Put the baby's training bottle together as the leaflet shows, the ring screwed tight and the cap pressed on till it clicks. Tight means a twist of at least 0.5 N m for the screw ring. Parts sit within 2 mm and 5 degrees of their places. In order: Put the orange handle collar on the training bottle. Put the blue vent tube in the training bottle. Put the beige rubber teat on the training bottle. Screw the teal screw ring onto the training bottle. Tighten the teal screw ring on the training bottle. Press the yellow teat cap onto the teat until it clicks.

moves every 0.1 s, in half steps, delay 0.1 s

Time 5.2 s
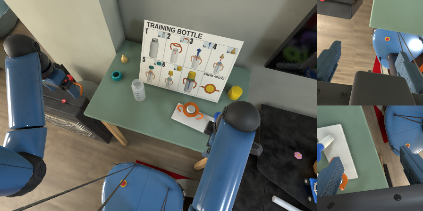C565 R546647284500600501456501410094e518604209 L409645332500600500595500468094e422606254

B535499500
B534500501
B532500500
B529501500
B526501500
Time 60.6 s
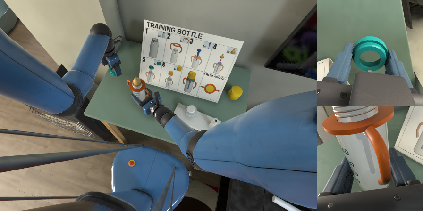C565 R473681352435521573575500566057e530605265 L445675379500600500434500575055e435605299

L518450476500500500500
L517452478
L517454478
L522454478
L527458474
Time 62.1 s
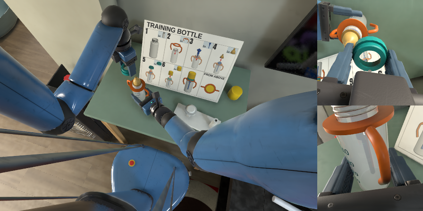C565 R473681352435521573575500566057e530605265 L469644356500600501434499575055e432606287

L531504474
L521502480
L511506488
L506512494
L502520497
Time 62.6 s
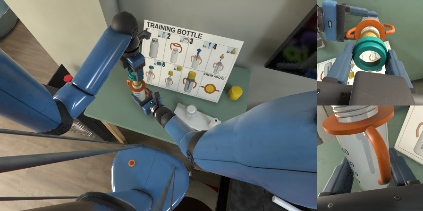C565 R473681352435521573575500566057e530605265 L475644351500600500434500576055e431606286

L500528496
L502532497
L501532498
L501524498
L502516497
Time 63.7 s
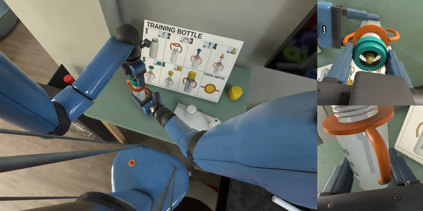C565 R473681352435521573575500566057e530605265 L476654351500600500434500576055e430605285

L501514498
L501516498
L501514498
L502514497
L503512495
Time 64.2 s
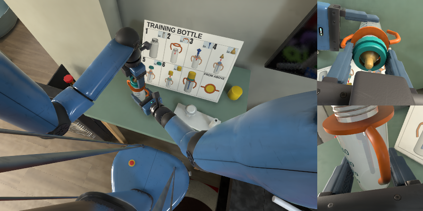C565 R473681352435521573575500566057e530605265 L475657351500600500434500575055e430605284

L502508497
L502506497
hold
hold
hold
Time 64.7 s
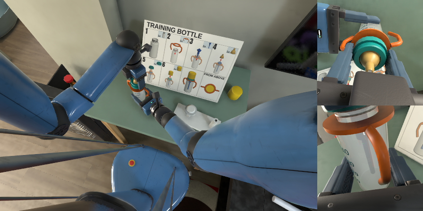C565 R473681352435521573575500566057e530605265 L475659350500600500434500575055e430605284

hold
L502504497
L502506497
L502508497
L501508498
L501506498
L502506497
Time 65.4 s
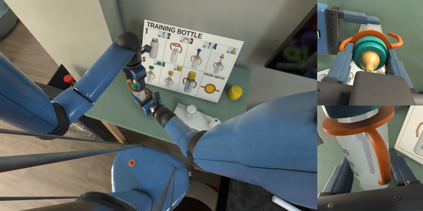C565 R473681352435521573575500566057e530605265 L475660350500600500434500576055e430605284

hold
L502506497
hold
hold
L502506497500512500500
L502506497500528500500
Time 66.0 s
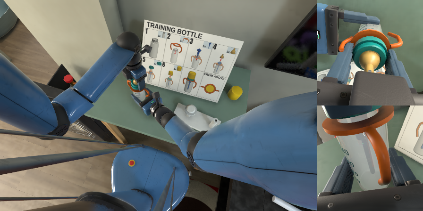C565 R474681352435521573575500566057e530605265 L475660350500600500435500576055e430605284

L502506497500544500500
L502506497500556500500
L502506497500560500500
L501506498500560500500
L501506498500562500500
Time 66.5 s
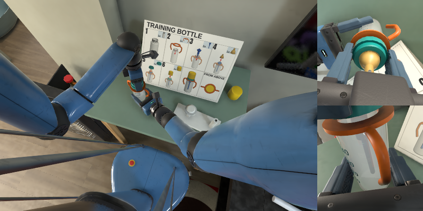C565 R474681352436521573575500566057e530605265 L476660350500600500482500598055e430605284

L501506498500562500500
L503506499500562500500
L503506499500560500500
R501502498 L501506498500560500500
L501506498500562500500
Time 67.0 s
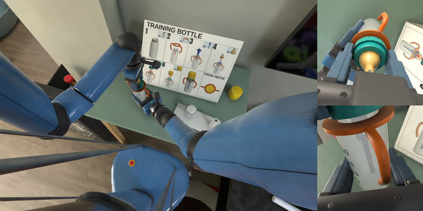C565 R474681352436521574575500566057e530605265 L476661350500600500534500594055e430605284

L501506498500562500500
L501506498500562500500
L501506498500562500500
L501506498500560500500
L503506499500560500500
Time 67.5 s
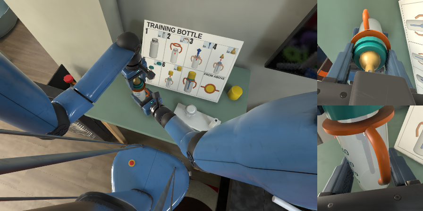C565 R474681352436521573575500566057e530605265 L476661350500600500580500560055e430605284

L503506499500560500500
L503506499501548498500
L503506499501534498500
L503506499500520500500
hold
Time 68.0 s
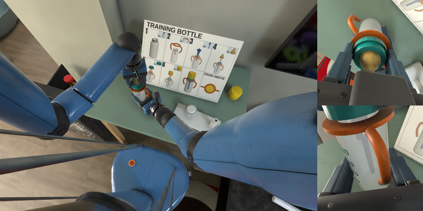C565 R474681352436521574575500566057e530605265 L476661350500600500598500521055e430605284

hold
L501506498501514498500
L501506498501530498500
L501506498500546500500
L501506498500558500500
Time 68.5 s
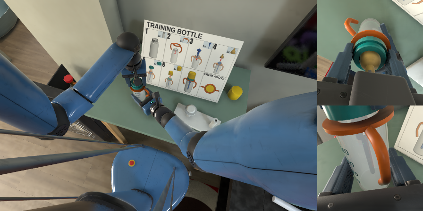C565 R474681352436521574575500566057e530605265 L476661350500600500600500504055e430605284

L503506499500564500500
L503506499500564500500
L503506499501566498500
L503506499501566498500
L503504499500564500500
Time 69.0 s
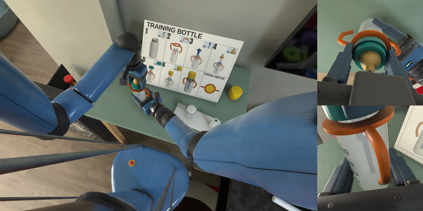C565 R474681352436521574575500566057e530605265 L475661350500600500584500446055e430605284

L503504499500564500500
L504504498501564498500
L504504498501566498500
L504504498500566500500
L504506498498564499500
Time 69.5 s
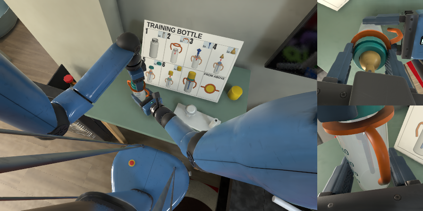C565 R474681352436521574575500566057e530605265 L475661350500600500538500407055e429605284

L504506498498564499500
L504506498500566500500
L504506498500566500500
L504506498498564499500
L504506498498564499500
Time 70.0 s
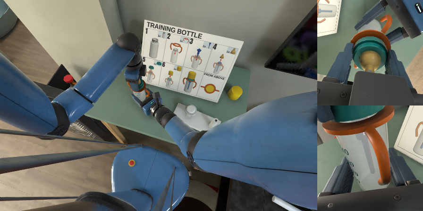C565 R474681352436521574575500566057e530605265 L475661350499600500477500403055e430605284

L504506498500566500500
L502506497500566500500
L502506497500566500500
L502506497500564500500
L502506497498564499500
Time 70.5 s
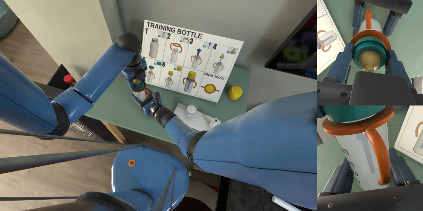C565 R474681352436521574575500566057e530605265 L475661350500600500425500434055e429605284

L502506497498564499500
L502506497500566500500
L502506497500566500500
L502504497500564500500
L502504497500564500500
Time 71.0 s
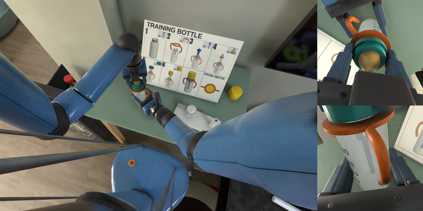C565 R474681352436521574575500566057e530605265 L475661350500600500401500489055e430605284

L502504497500564500500
L502504497500552500500
L502504497500536500500
L502504497500520500500
hold
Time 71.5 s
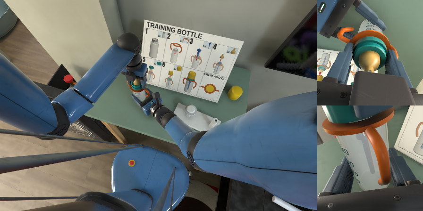C565 R474681352435521574575500566057e530605265 L475661350500600500406500534055e429605284

hold
L502502497
L502500497500500500515
hold
hold
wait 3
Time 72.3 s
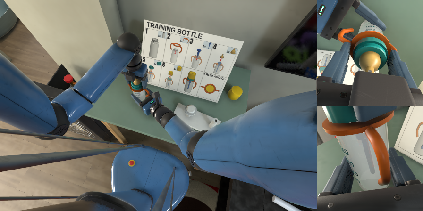C565 R474681352435521573575500566057e530605265 L475661350500600500407500536070e429605284

L501500498500496500500
L501500498500478500500
L502502497500456500500
L502502497500432500500
L502502497500410500500
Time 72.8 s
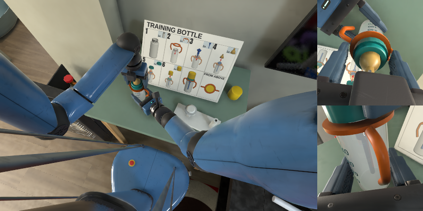C565 R474681352435521573575500566057e530605265 L475661350500600500402500519070e429605284

L502502497500402500500
L502502497500402500500
L501502498500400500500
L501502498500400500500
L501502498500400500500
